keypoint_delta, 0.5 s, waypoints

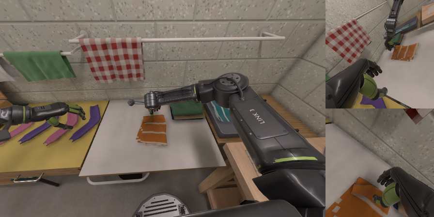R -62 513 470, 0 100 1, -1 -1 100, 38, tips 15 21 125, 21 73 126, 4 73 126, -13 74 122, -27 76 110. L -382 388 301, 21 96 20, -67 29 -68, 45, tips 15 -17 124, 21 -77 126, 4 -77 125, -13 -78 121, -28 -79 110. Base. Head -8 45. Camera 585, 0 71 71, 100 0 0

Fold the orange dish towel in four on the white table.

R500465482500499491500501501t500499500i500500500m500501500r500501500l500501500 L544518504494500495490508489t500499500i500501500m500501501r500502500l500502500 B500500500 E499500
